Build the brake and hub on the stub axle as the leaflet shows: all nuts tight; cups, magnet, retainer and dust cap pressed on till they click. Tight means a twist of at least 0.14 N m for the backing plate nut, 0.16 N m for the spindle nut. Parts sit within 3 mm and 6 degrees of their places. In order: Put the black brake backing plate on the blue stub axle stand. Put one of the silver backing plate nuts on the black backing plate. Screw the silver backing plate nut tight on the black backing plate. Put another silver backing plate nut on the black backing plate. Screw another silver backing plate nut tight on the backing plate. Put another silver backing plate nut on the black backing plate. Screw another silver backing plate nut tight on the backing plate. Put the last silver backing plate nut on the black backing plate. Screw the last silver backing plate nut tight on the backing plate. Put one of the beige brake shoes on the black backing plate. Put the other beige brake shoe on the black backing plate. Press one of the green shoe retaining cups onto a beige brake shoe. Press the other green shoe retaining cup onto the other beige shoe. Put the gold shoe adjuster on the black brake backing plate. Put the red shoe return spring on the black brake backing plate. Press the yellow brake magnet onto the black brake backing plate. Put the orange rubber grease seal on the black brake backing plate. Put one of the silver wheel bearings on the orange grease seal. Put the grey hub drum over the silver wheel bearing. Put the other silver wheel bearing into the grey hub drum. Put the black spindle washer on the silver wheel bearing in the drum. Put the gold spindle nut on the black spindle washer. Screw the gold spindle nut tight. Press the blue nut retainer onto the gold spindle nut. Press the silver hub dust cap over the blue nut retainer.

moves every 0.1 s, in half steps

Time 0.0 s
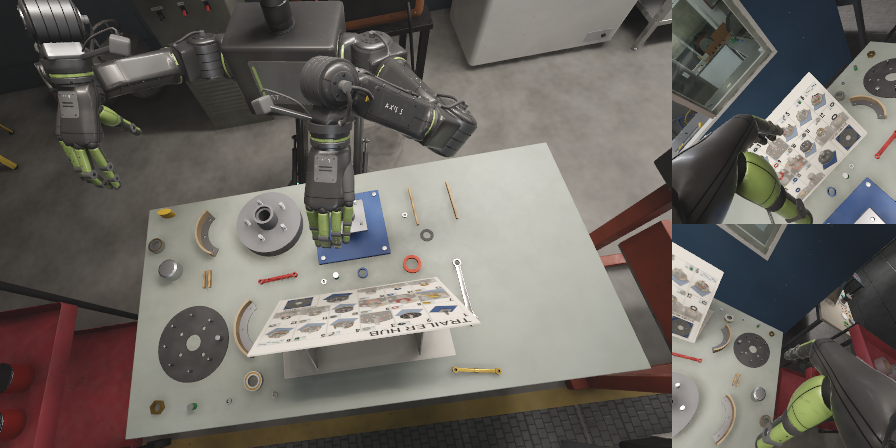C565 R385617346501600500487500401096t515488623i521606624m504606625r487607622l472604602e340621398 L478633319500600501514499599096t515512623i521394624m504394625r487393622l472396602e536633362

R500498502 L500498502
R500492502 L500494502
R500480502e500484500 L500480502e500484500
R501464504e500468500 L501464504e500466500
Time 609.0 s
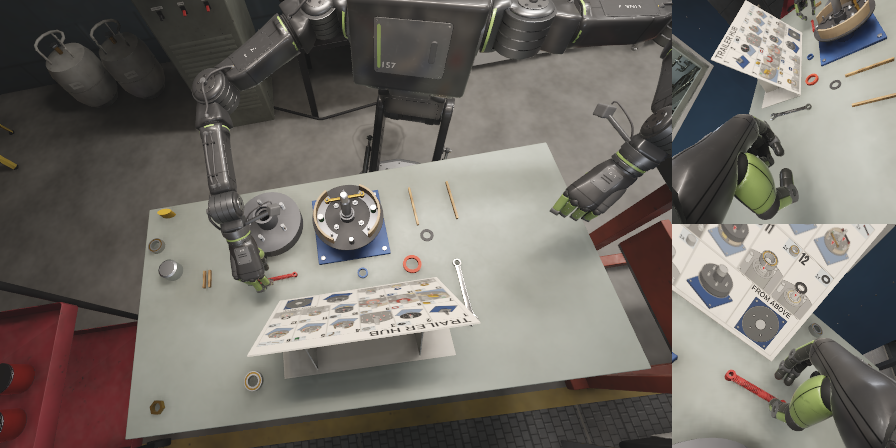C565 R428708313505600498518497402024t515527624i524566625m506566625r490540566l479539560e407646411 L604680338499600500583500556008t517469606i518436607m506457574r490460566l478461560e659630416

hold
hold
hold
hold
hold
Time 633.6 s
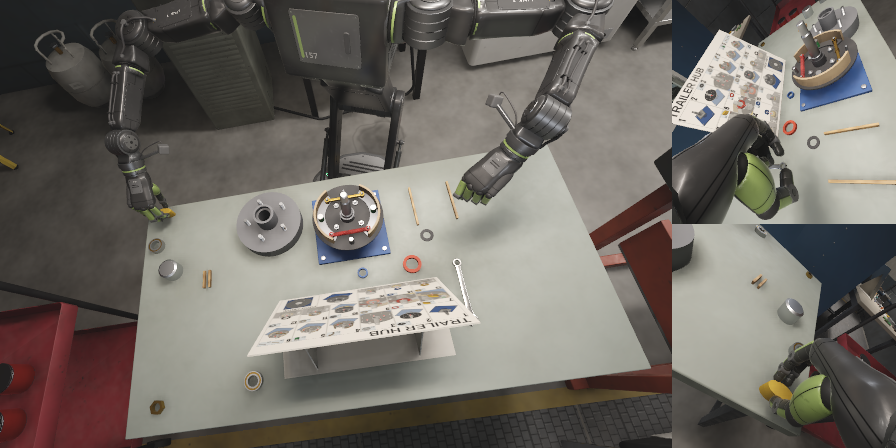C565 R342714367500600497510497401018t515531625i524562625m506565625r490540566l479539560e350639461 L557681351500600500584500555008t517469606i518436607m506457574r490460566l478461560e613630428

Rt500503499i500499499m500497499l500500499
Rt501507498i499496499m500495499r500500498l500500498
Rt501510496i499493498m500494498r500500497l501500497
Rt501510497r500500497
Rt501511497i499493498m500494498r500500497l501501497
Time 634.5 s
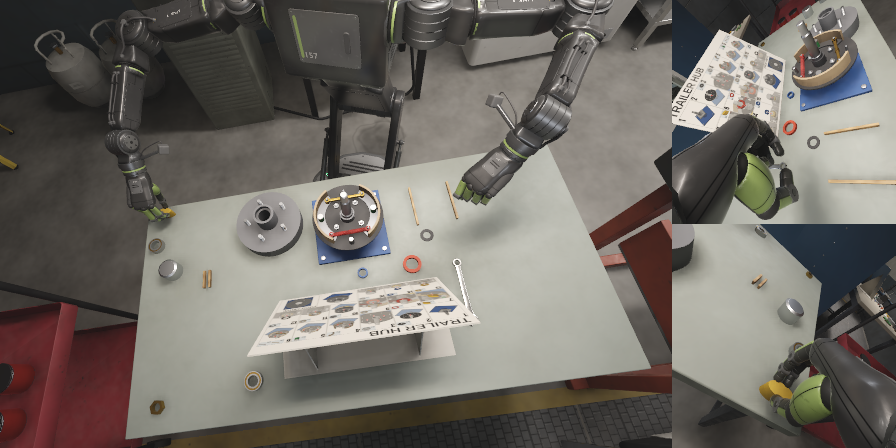C565 R342714367500600497510497401014t515532624i524561625m507563625r490540559l479540554e350639461 L557681351500600500584500555008t517469606i518436607m506457574r490460566l478461560e613630428

R500486500m499495498r500501497l500501498
R500480500
R501478502
R501474502r500501499l500501499
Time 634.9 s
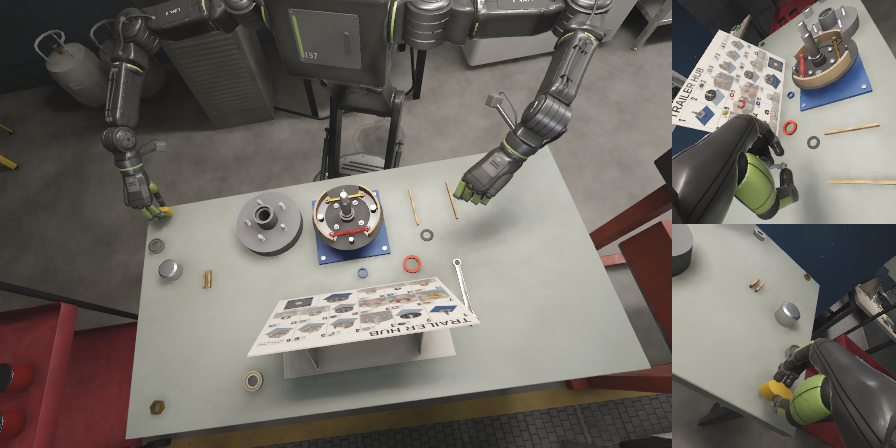C565 R342710367500600497510497401014t515532624i524561625m506563625r490541557l478540552e350638462 L557681351500600500584500555008t517469606i518436607m506457574r490460566l478461560e613630428

R501470502
R501466502
R501468502r499501499l500501499
R501478502
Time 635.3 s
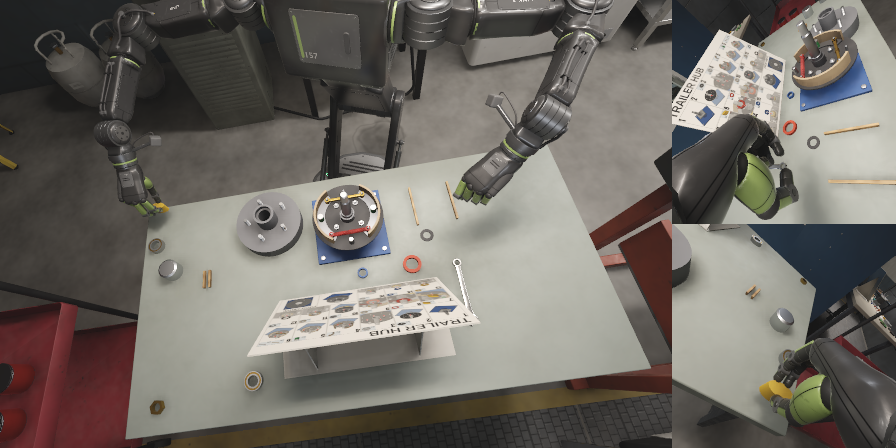C565 R342704367500600497510497401014t515532624i524561625m506563625r490542556l478542551e350636463 L557681351500600500584500555008t517469606i518436607m506457574r490460566l478461560e613630428

hold
hold
hold
R523480501500498500500t502517494i499491497m500493497r500501500
R550462499t502519493i498490497m500492497
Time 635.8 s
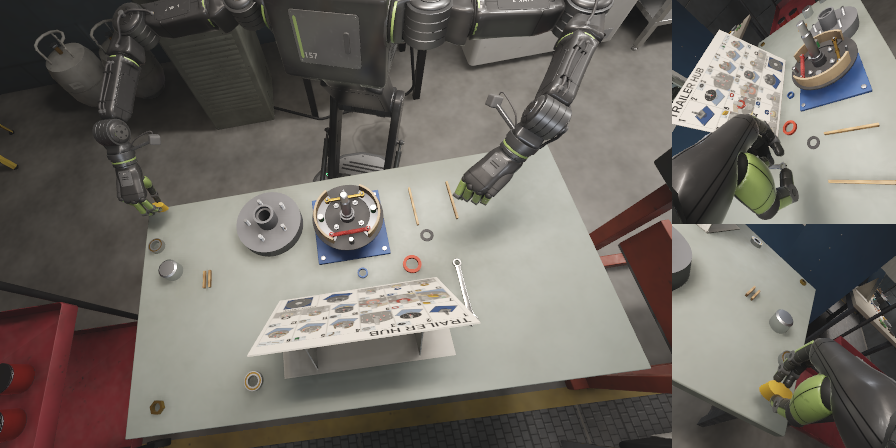C565 R344703367500600497511497401014t515532624i524561625m506562625r490542556l478542551e350635464 L556681351500600500584500555008t517469606i518436607m506457574r490460566l478461560e613630428

R582460500t502520493m500491497
R609468500
R621476500i499489496
R623480500499500498500
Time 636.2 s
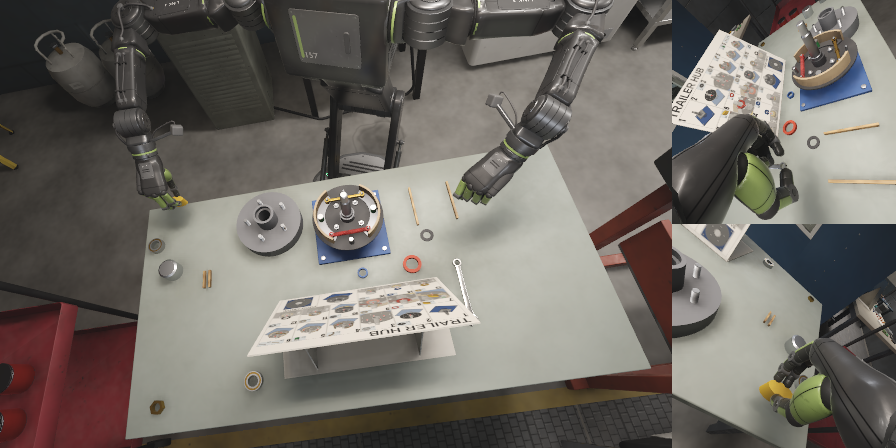C565 R364696367500600497511497401013t515533624i523561625m506562625r490543556l478542551e349634466 L557681351500600500584500555008t517469606i518436607m506457574r490460566l478461560e613630428

R623484500e499498475
R621484500e500504465
R621482500499498498500e501510456
R621486500
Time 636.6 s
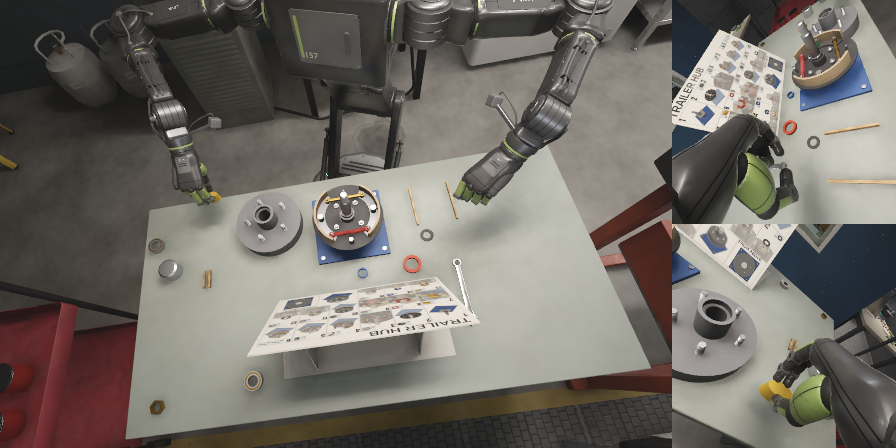C565 R391693367500600497511497401013t515533624i524561625m506562625r490543556l478542551e350635459 L557681351500600500584500555008t517469606i518436607m506457574r490460566l478461560e613630428

R621482500
R621482500499500498500
R621484500
R621484500
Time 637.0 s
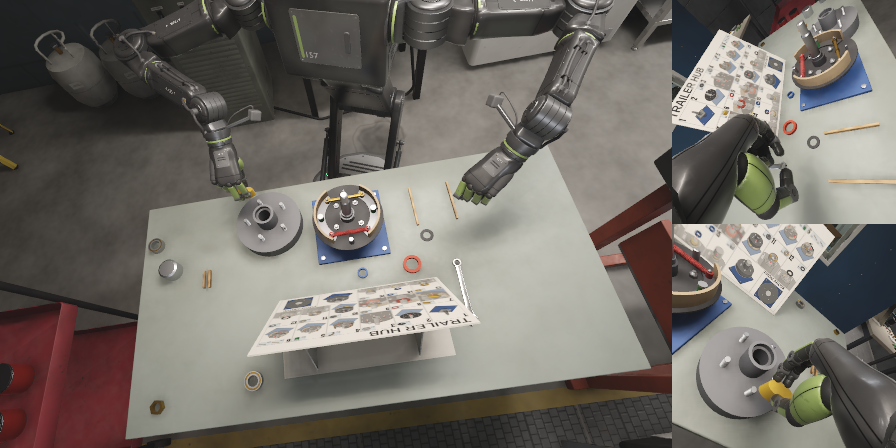C565 R417690367500600497511497401013t515533624i524561625m506562625r490543556l478542551e353641441 L557681351500600500584500555008t517469606i518436607m506457574r490460566l478461560e613630428

R620482501e545520388
R620482501e558518384
R620482503501500497500e575514383
R622484502e589516387
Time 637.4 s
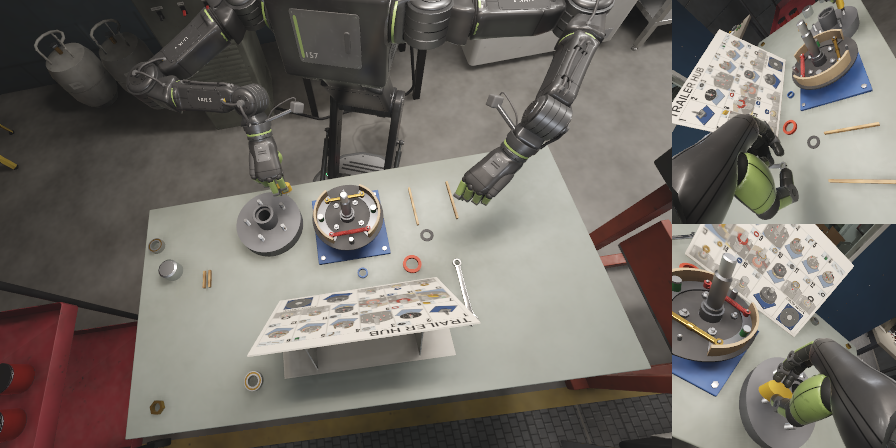C565 R443686368500600497511497401013t515533624i524561625m506562625r490543556l478542551e366645417 L557681351500600500584500555008t517469606i518436607m506457574r490460566l478461560e613630428

R620484503e599510394
R620484503e608506404
R612488503e609506420
R601494502e603506439
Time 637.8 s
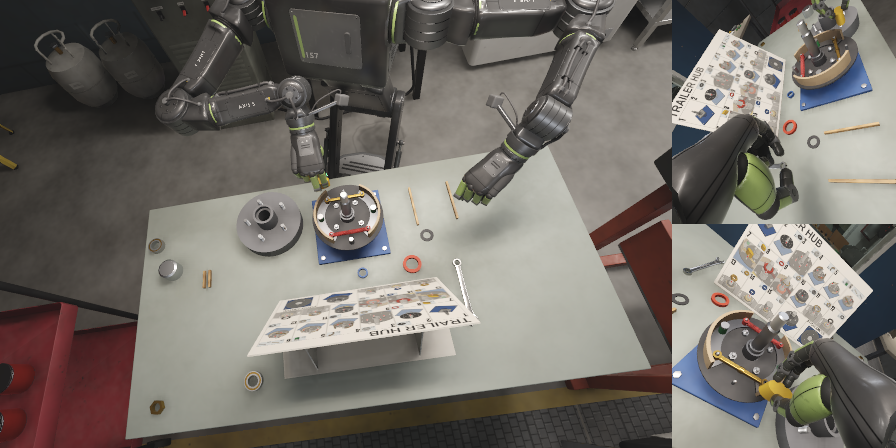C565 R469684368500600497511497401013t515533624i524561625m506562625r490543556l478542551e389647396 L557681351500600500584500555008t517469606i518436607m506457574r490460566l478461560e613630428

R574508502e574510462
R545520505
R520516504
Rt503519493m499490496
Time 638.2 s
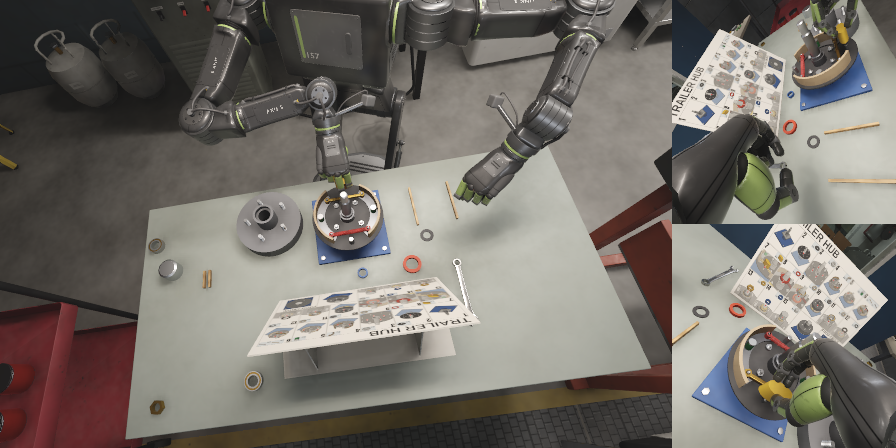C565 R481687368500600497511497401013t515533624i524561625m506562625r490543556l478542551e401649391 L557681351500600500584500555008t517469606i518436607m506457574r490460566l478461560e613630428

hold
hold
hold
hold
R497498503
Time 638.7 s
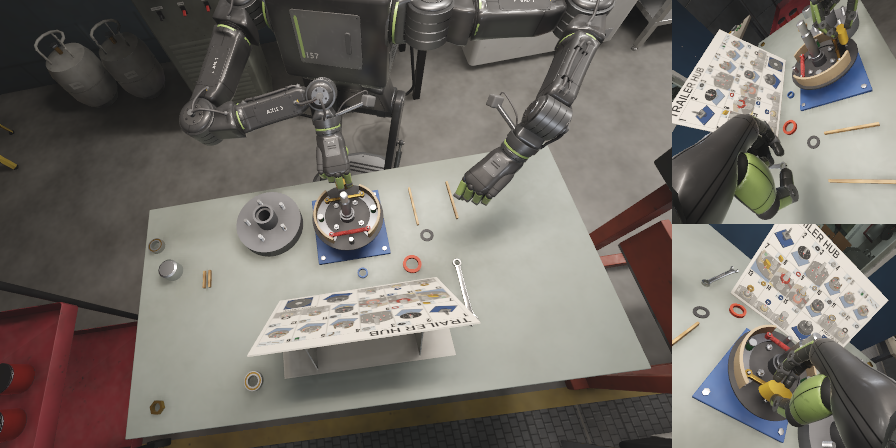C565 R481687368500600497511497401013t515533624i524561625m506562625r490543556l478542551e401649391 L557681351500600500584500555008t517469606i518436607m506457574r490460566l478461560e613630428

hold
hold
hold
R494518502499498504500
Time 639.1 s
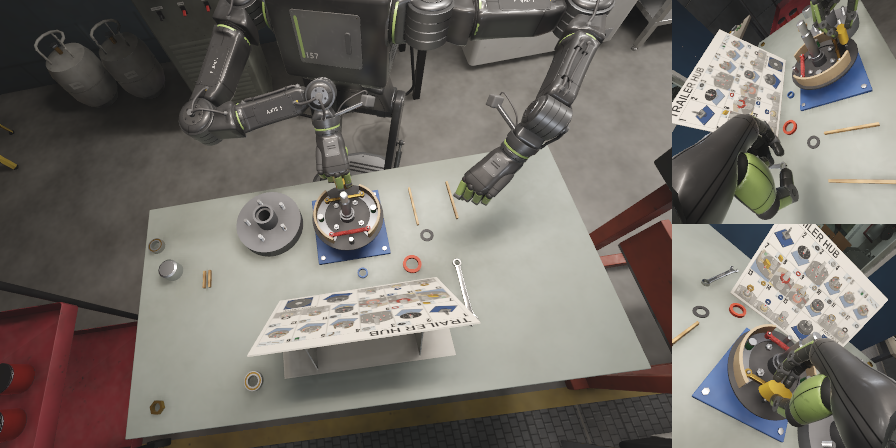C565 R480687368500600496511496401013t516533624i524561625m506562625r490543556l478542551e401649392 L557681351500600500584500555008t517469606i518436607m506457574r490460566l478461560e613630428

R490536503500496506500
R492532502
R497516503
R499508503
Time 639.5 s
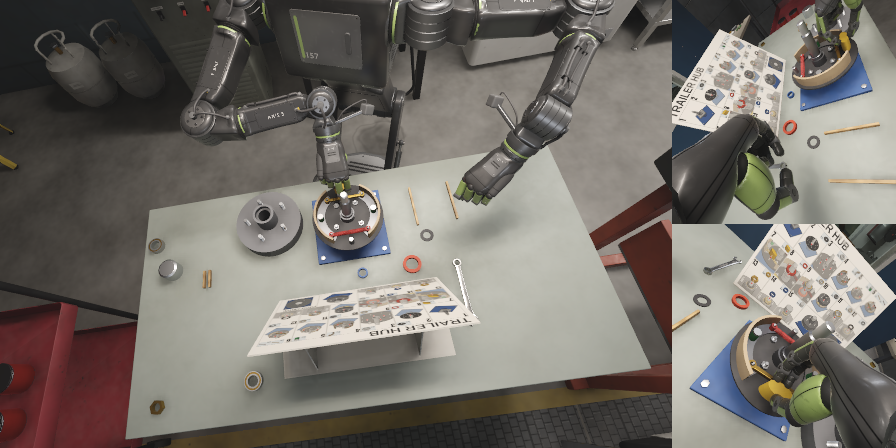C565 R479694368497600497513497401013t516533624i524561625m506562625r490543556l478542551e400652393 L557681351500600500584500555008t517469606i518436607m506457574r490460566l478461560e613630428

R501506502
hold
hold
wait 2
R499504503
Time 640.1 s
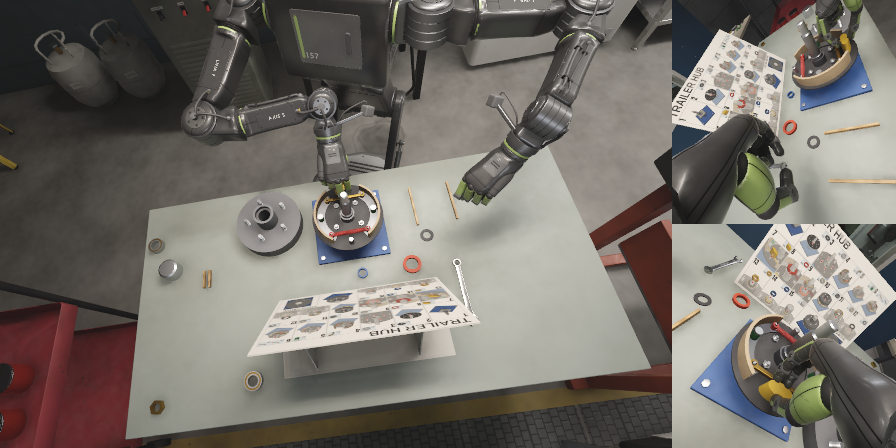C565 R479695368497600497513497401013t516533624i524561625m506562625r490543556l478542551e400653393 L557681351500600500584500555008t517469606i518436607m506457574r490460566l478461560e613630428

R499510503
hold
R497504503
hold
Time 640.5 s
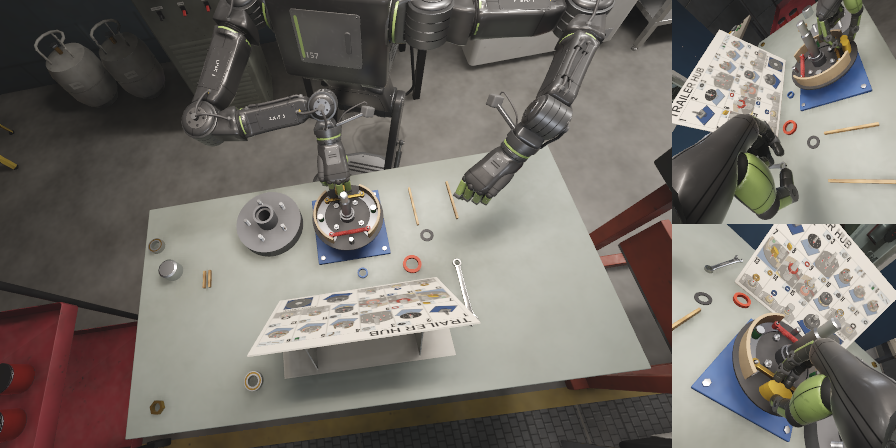C565 R479696368498600496513497401013t516532624i524561625m506561625r490543556l478542551e400654393 L557681351500600500584500555008t517469606i518436607m506457574r490460566l478461560e613630428

hold
R498500501t502515495i498493498m500494497
R498498501t501505499i499497499m500498499
R496496501t500499500i500501500m500501500
R497492503t500497500i501503500m500503500
R499488503t500497500i500504500m500504500
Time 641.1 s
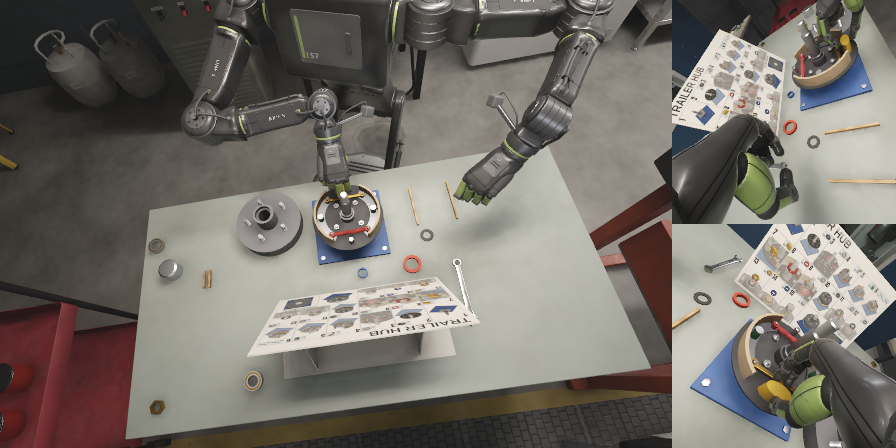C565 R479695368497600497513497401018t516529624i524563625m506564625r490543556l478542551e400653393 L557681351500600500584500555008t517469606i518436607m506457574r490460566l478461560e613630428

R499486503i500503500
R499484503r500499502l500499501
R499484503t500499500i500501500m500501500r500497503l501497503
R499488503t500499500i500501500r500498506l501497505
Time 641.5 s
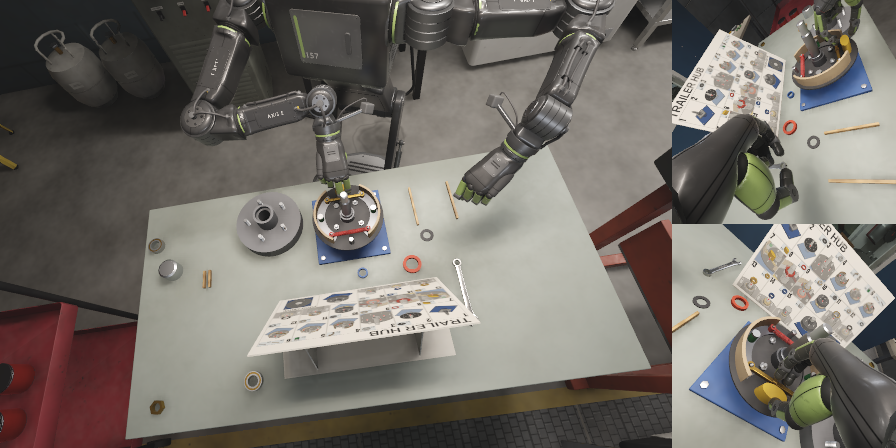C565 R479692368497600497513497401023t516528624i524566625m506566625r490541558l478540553e400652393 L557681351500600500584500555008t517469606i518436607m506457574r490460566l478461560e613630428

Rr500499504
Ri500501500l500500505
Rt500499500r500500502
Rt500504500i500496500m500496500r500500505l501500503
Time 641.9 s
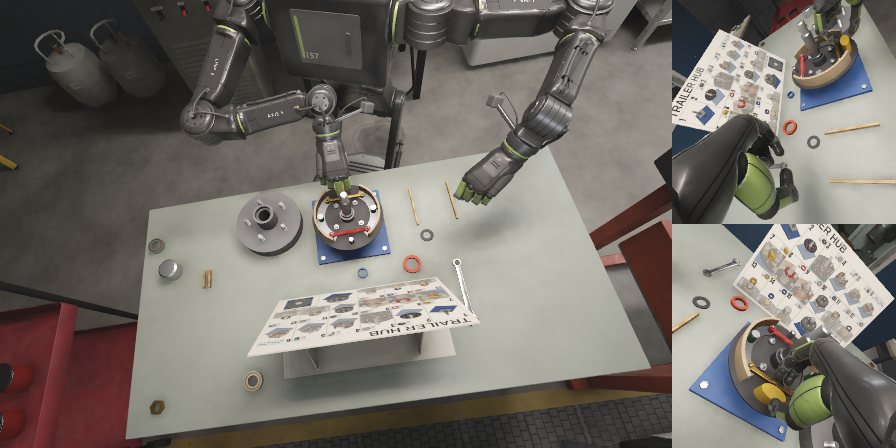C565 R479692368497600497513497401024t515527624i524567625m506567625r490540563l478539558e400652393 L557681351500600500584500555008t517469606i518436607m506457574r490460566l478461560e613630428

R495498506501500497500i500496500r500500504l501500502
R494498506503500495500m500496500e491500505
R495500506503500495500t499504500i500496500m500496500e490496503
R497502503m500496500
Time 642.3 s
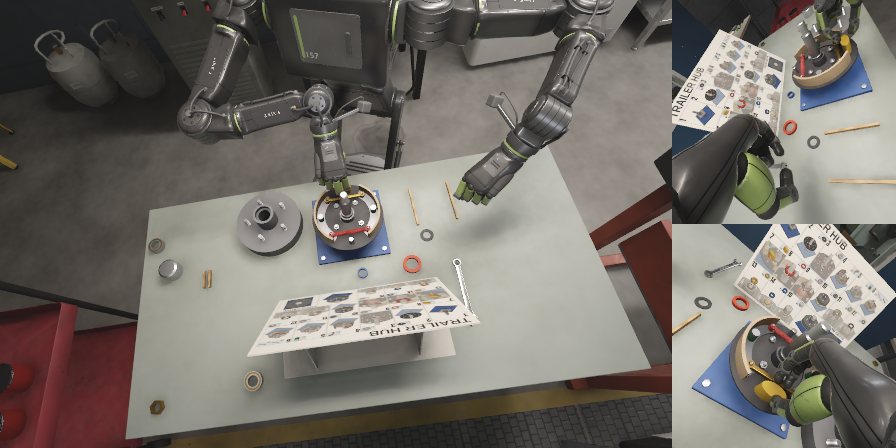C565 R478692369500600498513498401013t515533624i524561625m506561625r490540566l479539560e398652393 L557681351500600500584500555008t517469606i518436607m506457574r490460566l478461560e613630428

R499504503t500504500i500496500m500496500
R499506503t500504500i499496500m500496500
R499508503t500504500i499496500m500496500
R499508503t500504500i500496500m500496500
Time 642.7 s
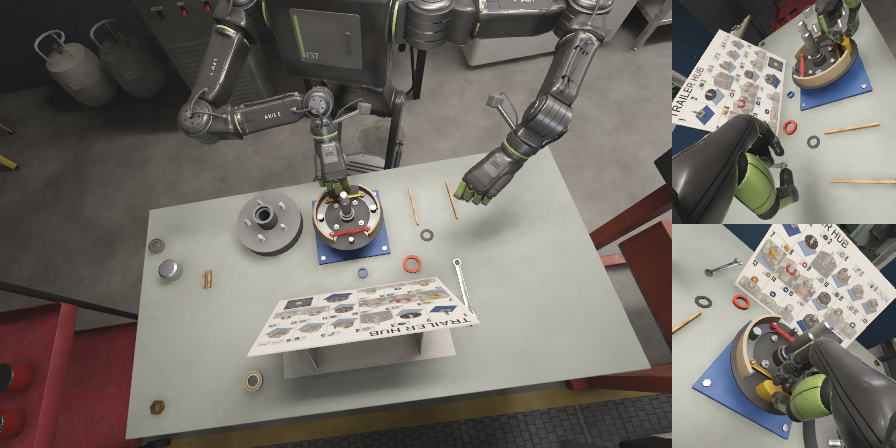C565 R479693368500600498513498401003t515537624i523556625m506556625r490540566l479539560e398652394 L557681351500600500584500555008t517469606i518436607m506457574r490460566l478461560e613630428

R499510503t500504500i500496500m500496500
R497514505t500504500i500496500m500496500
R498516507t500501500i500496500m500496500
Rt500506498i500499499m500499499l500500499
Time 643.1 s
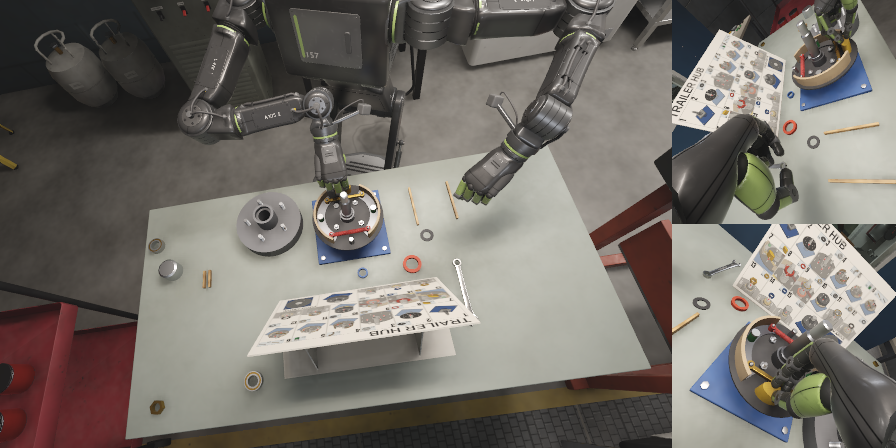C565 R479693368501600497513497401000t515538625i524552625m506553625r490540566l479539560e398652394 L557681351500600500584500555008t517469606i518436607m506457574r490460566l478461560e613630428

Rt501512495i499497498m500497498r500500497l500500497
Rt502518493i498494497m500495497l501500497
R498514507t502522490i498490496m499493496r500500497 L496496499
R498504507t505537479i496482491m499488492r500500497l501501498 L484492488500498500500
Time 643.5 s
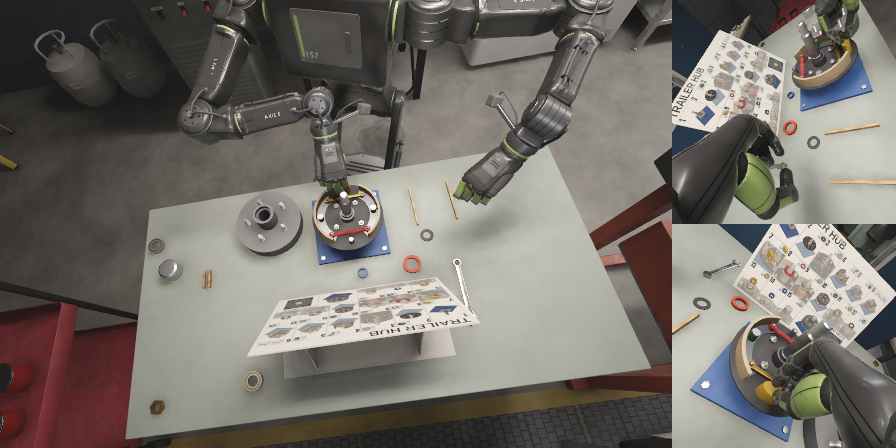C565 R479693368501600497513497401000t515540624i524553625m505548622r490540563l479539557e398653394 L556681351500600500583500555008t517469606i518436607m506457574r490460566l478461560e613630428

R498492507t508547466i494475486m498483488l500500498 L470488476501492502500
R497470499t508544468i495481489r500500497l500500498 L465494469504472505500
R496452499t508540471m499485490r500500497l500500498 L468506470508452506500t499507500i499494500
R487440506t508541470i495480489m499484490l500501498 L470512476509444508500t498518505i498483505
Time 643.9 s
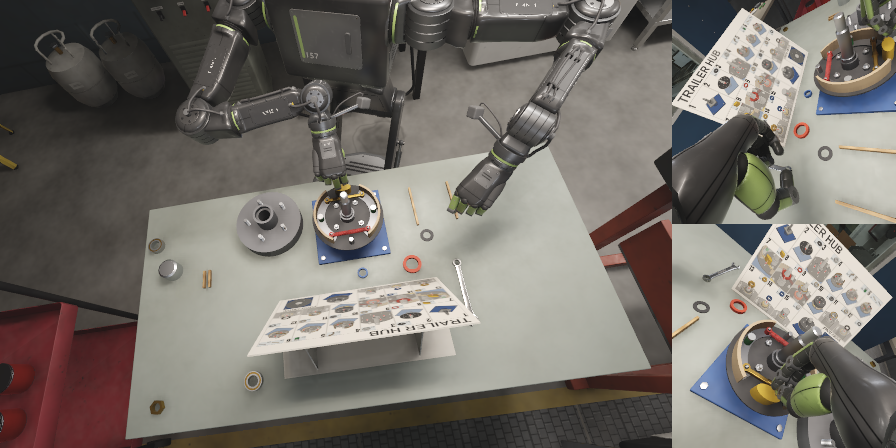C565 R478687368500600498513498401000t515546622i523550623m506547621r490540559l479540554e398650393 L550681344496600504567500574014t517473606i517433608m506456574r490460566l478461560e612629421

R475434514r500501497l500501498 L473512479505444511500t497520512i498480513
R446428523500496500500l500501498e452456513 L473512479504444511500t498516512
R420424531500494500500i495479488e424452532 L471514480504442511500t498508508i499492507
R404428536500494500500r500501499l500501499e408458549 L470514478502442512500
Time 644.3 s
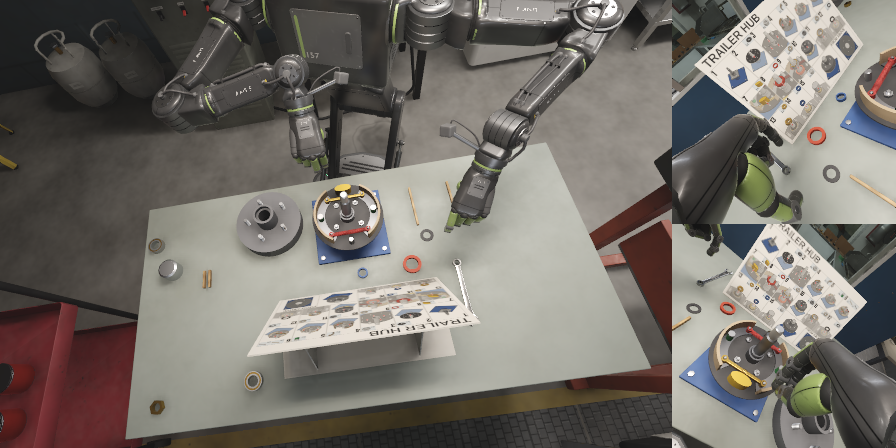C565 R465671373501600498516498401000t515546622i523550624m505547621r490541557l478541552e388642396 L544685339486599504531500595043t514493620i515413621m506456574r490460566l478461560e611628415

R401434539500492500500l500501499e405462565 L472516477500442513500t500502502
R401436539501492502500t508541469r500502499 L472516477500442515500t501501500
R400434537501492502500 L474514477498442515500t501501500
R400436537501492502500 L473516479498444513500
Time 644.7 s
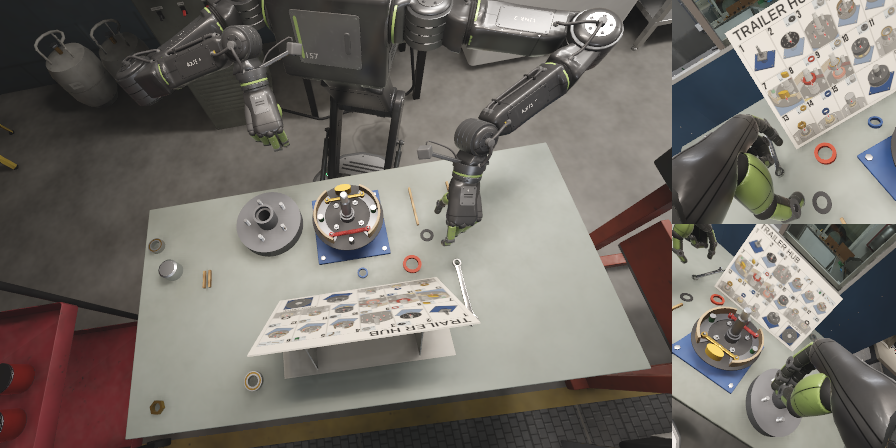C565 R444658380500600498521498402000t515546622i523549624m505547621r490543556l478542551e367634412 L538689333476597496489501599045t515494620i515412621m506456574r490460566l478461560e609628406

R397438540501492502500 L473516479496444514500
R393450541502492499500r499500500 L471516482495442512500
R390466542502492499500 L471516482493442513500e457504421
R386492544501492502500 L469516482493442513500e447502418
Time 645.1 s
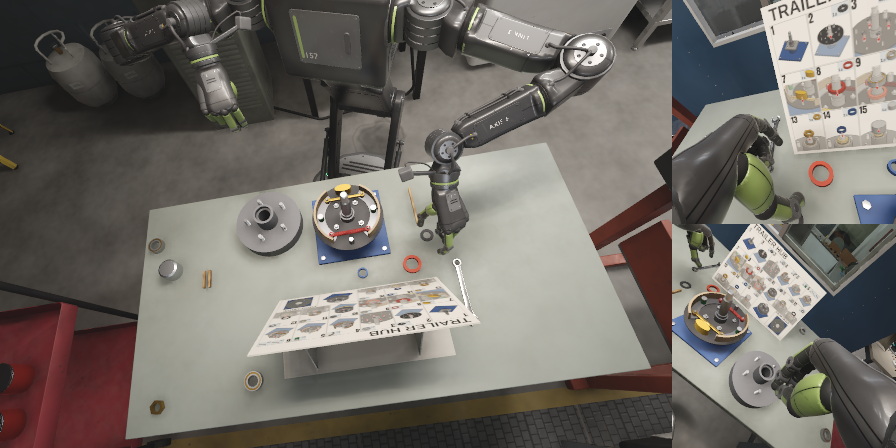C565 R421649389501600499527499404000t515546622i523549624m505547621r490543556l478542551e352630441 L532693328472594482449502586045t515494620i515412621m506456574r490460566l478461560e602629390

R386516544501494502500 L471518480493444511500e440514420
R392536542501494502500 L474520483492448509500e440520428
R395548541501492502500 L474524485492454507500e438522435
R399556539501492502500 L478530484495472504500e452520454
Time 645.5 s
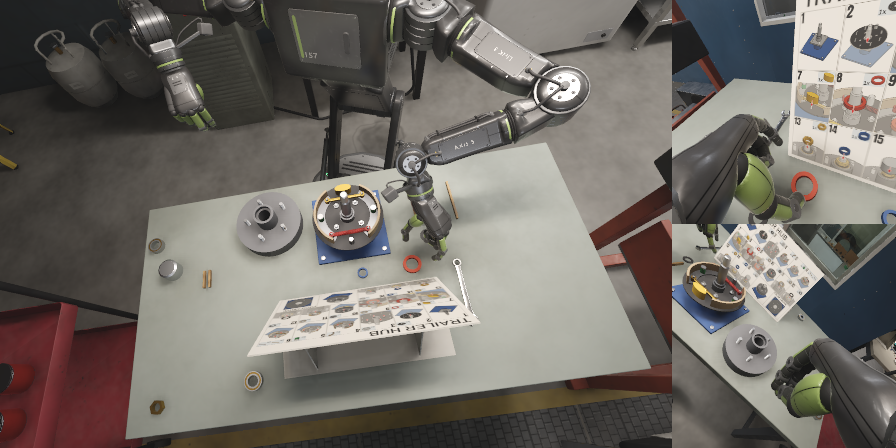C565 R398657397501600500533499405000t515546622i523549624m505547621r490543556l478542551e351625481 L526698323476591467422502563045t515494620i515412621m506456574r490460566l478461560e589633375

R399556538501492502500 L483536484e466520473
R400556537501492502500 L491524492e483508486
R401556539501492502500 L497508499e494502495
R407558539501494502500
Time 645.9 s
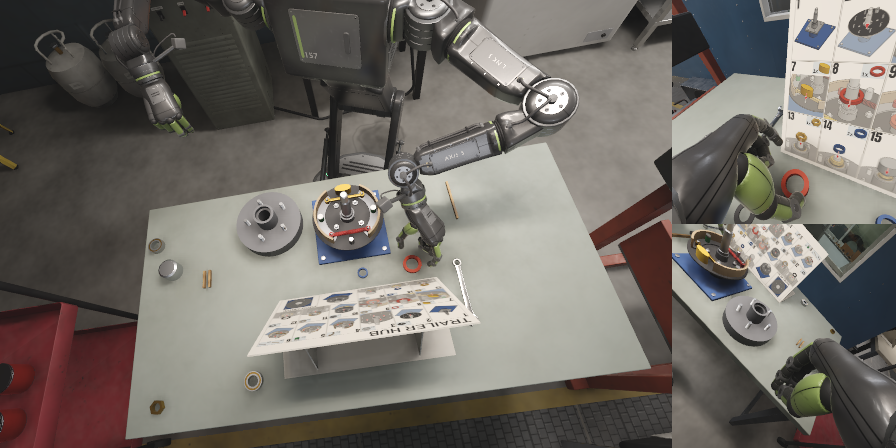C565 R376670404501600500538499407000t515546622i523549624m505547621r490543556l478542551e359616500 L524702321477591467421502561045t515494620i515412621m506456574r490460566l478461560e585635371

R420556533501494502500
R444552523
R467544514
R487526506
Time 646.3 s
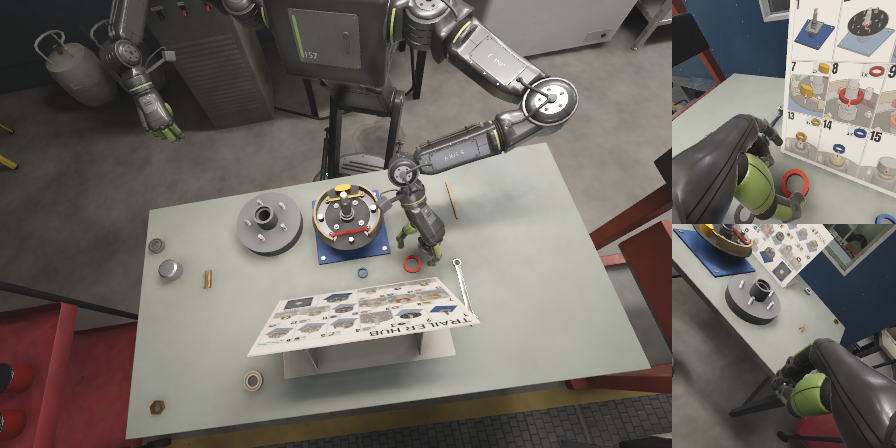C565 R365681409501600500540500408000t515546622i523549624m505547621r490543556l478542551e361615502 L524702321477591467421502561045t515494620i515412621m506456574r490460566l478461560e585635371

hold
hold
R503496503501500502500
hold
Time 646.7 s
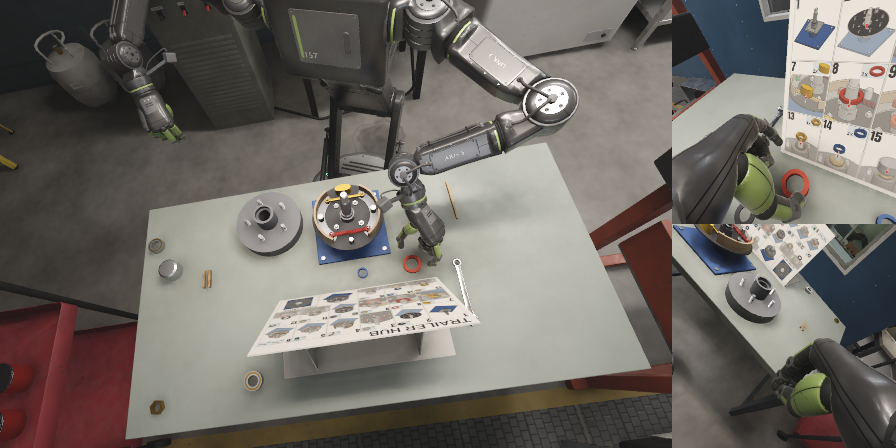C565 R365681409500600500540500408000t515546622i523549624m505547621r490543556l478542551e361615502 L524702321477591467421502561045t515494620i515412621m506456574r490460566l478461560e585635371

hold
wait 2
R504498499 L504498501
L504500501
R504496501
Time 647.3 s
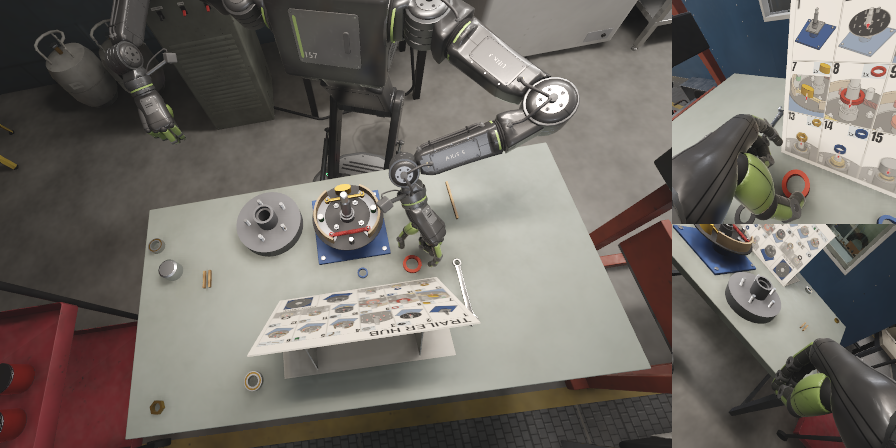C565 R365681408500600500540500408000t515546622i523549624m505547621r490543556l478542551e360615502 L524703321477591467421502561045t515494620i515412621m506456574r490460566l478461560e585635371

hold
L503498501
hold
Li500499500
Lt500504502i500495502
Lt501510503i500488503
Lt503515503i501488503
